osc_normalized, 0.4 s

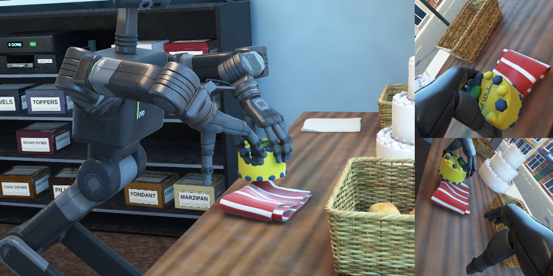R 521 -531 967, 7 12 -99, 50 86 14, 96, tips 15 -11 123, 21 104 125, 4 105 126, -13 105 122, -28 103 103. L 500 -206 909, 0 1 -100, -85 53 1, 96, tips 15 15 121, 21 -109 122, 4 -109 123, -12 -104 121, -27 -100 104. Camera 900 -1663 1315, -34 91 -23, 94 33 -6

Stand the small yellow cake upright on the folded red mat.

[-0.001, 0.000, 0.000, 0.000, 0.000, 0.000, -1.00, 0.000, 0.000, 0.000, 0.000, 0.000, 0.000, 0.000, 0.000, 0.000, 0.000, 0.000, 0.000, 0.000, 0.000, 0.000, 0.154, -0.338, -0.090, 0.000, 0.000, 0.000, -1.00, -0.002, -0.009, 0.003, 0.000, 0.000, 0.000, 0.000, 0.000, 0.000, 0.000, 0.000, 0.000, 0.000, 0.000, 0.000]
